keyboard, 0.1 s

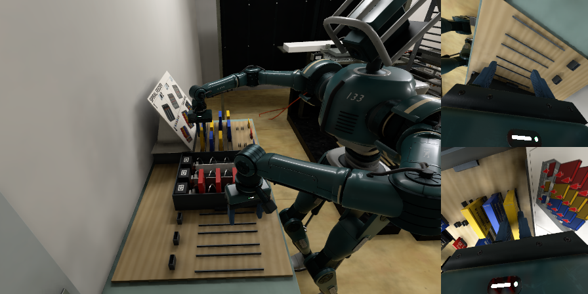R -119 562 981, 0 100 0, -100 0 -1, 15. L 45 529 440, -4 100 5, -96 -3 -26, 72. Base. Camera 678, -3 55 84, 100 5 0

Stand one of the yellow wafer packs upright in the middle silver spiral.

R> d1 r18 s12 x4 L> x1
